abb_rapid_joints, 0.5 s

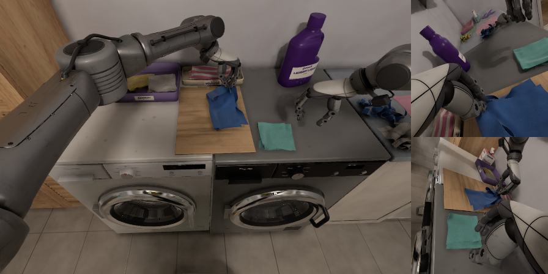R joints 79 89 -88 120 103 -36 -14, 580 -326 124, -1 -1 -100, 58 82 -1, 39, tips 14 23 134, 24 78 136, 6 78 135, -11 79 131. L joints 87 18 -73 49 109 -53 -35, 787 -88 107, 2 -5 -100, -26 96 -5, 0, tips 18 -45 133, 24 -60 136, 6 -60 135, -11 -54 131. Torso joints 705. Base. Head 0 49. Camera 135 -2 551, 66 0 -76, 0 -100 0
T_ROB_R: MoveAbsJ [79.5,88.7,-87.8,119.9,103.3,-36.1,-13.6], vmax, fine, tool0;
T_ROB_R: g_MoveTo 39.0;
T_ROB_R: Set_thumb [14.1,23.0,134.0];
T_ROB_R: Set_index [24.4,78.1,135.8];
T_ROB_R: Set_middle [6.0,78.3,135.4];
T_ROB_R: Set_ring [-10.9,79.5,131.5];
T_ROB_L: MoveAbsJ [86.9,18.0,-73.0,49.3,109.1,-52.8,-34.6], vmax, fine, tool0;
T_ROB_L: g_MoveTo 0.0;
T_ROB_L: Set_thumb [17.7,-44.9,133.0];
T_ROB_L: Set_index [23.9,-59.6,135.6];
T_ROB_L: Set_middle [6.2,-60.0,135.2];
T_ROB_L: Set_ring [-11.2,-53.5,131.0];
Set_torso [705.4];
Set_base [0.0,0.0,0.0];
Set_head [0.0,48.8];

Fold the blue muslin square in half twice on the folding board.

T_ROB_R: MoveAbsJ [78.4,85.3,-90.0,125.6,82.5,-32.2,10.5], vmax, fine, tool0;
T_ROB_R: g_MoveTo 37.5;
T_ROB_R: Set_thumb [14.1,23.0,135.0];
T_ROB_R: Set_index [24.4,77.8,135.3];
T_ROB_R: Set_middle [7.0,77.3,135.4];
T_ROB_R: Set_ring [-10.9,78.5,131.5];
T_ROB_L: MoveAbsJ [86.9,17.8,-72.9,48.9,109.1,-53.1,-34.9], vmax, fine, tool0;
T_ROB_L: Set_thumb [19.6,-65.3,123.7];
T_ROB_L: Set_index [22.1,-45.0,129.3];
T_ROB_L: Set_middle [5.8,-52.1,131.5];
Set_base [0.1,0.0,0.0];
